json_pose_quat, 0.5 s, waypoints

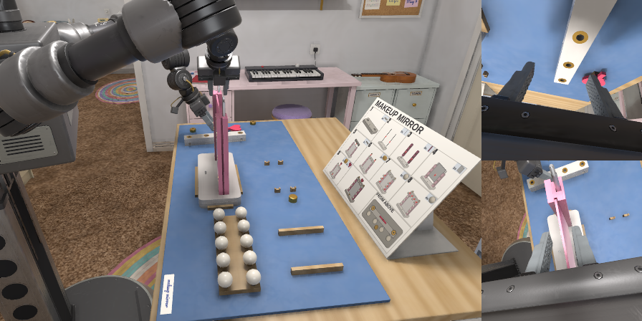R 520 -41 1108, 16 56 -81, 96 -27 0, 30. L 577 223 897, 52 -11 -85, 21 98 0, 75. Base. Camera 225 -925 1386, 34 81 -48, 92 -38 0
{"right": {"position": [0.520, -0.041, 1.108], "rotation": [0.187, -0.759, -0.574, -0.245], "gripper": 0.030}, "left": {"position": [0.577, 0.223, 0.897], "rotation": [0.273, 0.101, 0.956, -0.027], "gripper": 0.075}, "base": [0.000, 0.000, 0.000]}

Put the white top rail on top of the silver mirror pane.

{"right": {"rotation": [0.187, -0.759, -0.574, -0.244]}, "left": {"position": [0.589, 0.235, 0.872], "rotation": [0.297, 0.087, 0.950, -0.031]}}
